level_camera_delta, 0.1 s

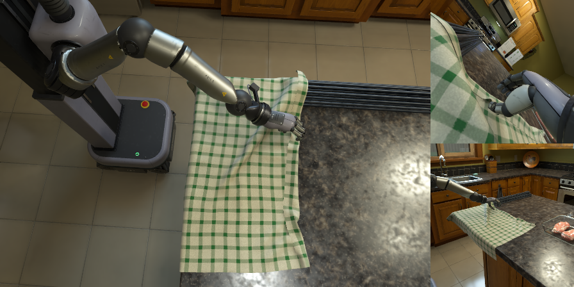R 223 821 321, 44 89 -13, 85 -46 -26, 31, tips 13 18 104, 18 62 105, 3 62 105, -11 63 103. Camera 1767, 0 95 33, 100 0 0

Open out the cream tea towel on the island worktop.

R501508500499500499501t500499500i500500500m500500499r500500500
